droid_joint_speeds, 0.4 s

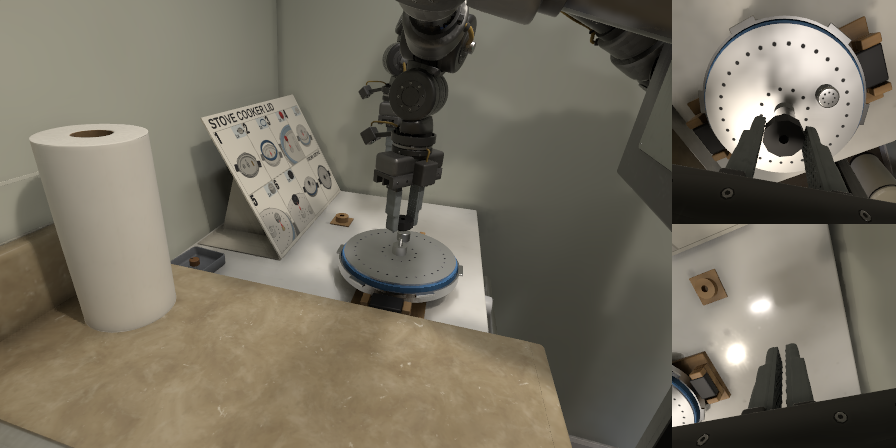R joints 120 -23 136 92 55 26 -156, 578 -257 161, 0 0 -100, 0 -100 0, 6. L joints 107 6 -110 105 -69 12 155, 471 49 123, 0 0 -100, -54 -84 0, 37. Torso joints 747. Base. Camera 360 645 391, 33 -84 -43, -92 -38 4

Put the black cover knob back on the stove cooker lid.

[0.00, 0.00, 0.00, 0.00, 0.00, 0.00, 0.00, 0.93, -0.04, -0.01, -0.01, 0.00, 0.01, -0.05, 0.00, 0.75, 0.000, 0.000, 0.000, 0.000]
